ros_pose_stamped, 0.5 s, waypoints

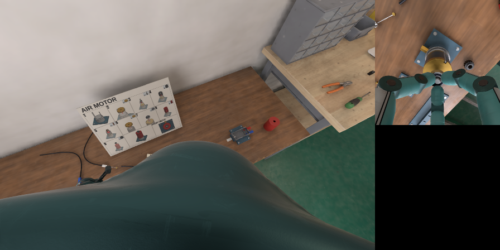R 75 348 128, 0 0 -100, -81 -58 0, 11, tips 0 -13 150, 13 8 150, -12 7 150. Base. Camera 91 9 839, 44 6 -90, 14 -99 0
pose: {position: {x: 0.0746, y: 0.3478, z: 0.1285}, orientation: {x: 0.890, y: -0.457, z: -0.001, w: 0.000}}
gripper: {position: 0.0114}
thumb: {thumb_x: 0.0000, thumb_y: -0.0126, thumb_z: 0.1498}
index: {index_x: 0.0131, index_y: 0.0075, index_z: 0.1504}
middle: {middle_x: -0.0124, middle_y: 0.0072, middle_z: 0.1502}
base: {forward: 0.0000, left: 0.0000, turn_left: 0.000}

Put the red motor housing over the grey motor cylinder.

pose: {position: {x: 0.0746, y: 0.3479, z: 0.1286}, orientation: {x: 0.890, y: -0.457, z: -0.001, w: 0.000}}
gripper: {position: 0.0463}
thumb: {thumb_x: 0.0000, thumb_y: -0.0314, thumb_z: 0.1524}
index: {index_x: 0.0269, index_y: 0.0158, index_z: 0.1525}
middle: {middle_x: -0.0277, middle_y: 0.0163, middle_z: 0.1524}
